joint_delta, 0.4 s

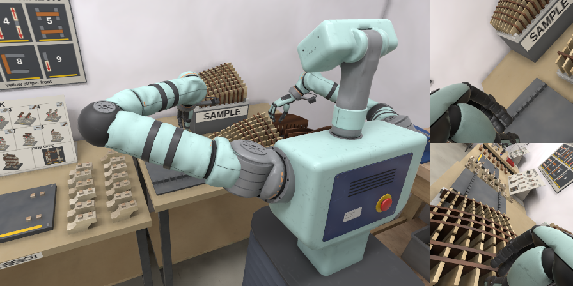R joints 58 63 -33 103 119 -83 3, 512 -182 157, 2 6 -100, 41 91 6, 12, tips 13 27 105, 18 51 106, 3 51 105. L joints 97 90 -74 131 98 -84 93, 461 241 221, 1 0 -100, -100 0 -1, 12, tips 13 -27 105, 18 -51 105, 3 -52 105. Torso joints 232. Base. Camera -317 493 658, 77 -36 -52, -40 -91 4

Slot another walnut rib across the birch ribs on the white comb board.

R429589524575408580626499t499501500i500500500m500499500 L500499500499500499500501t500500500m500500500 B500500500
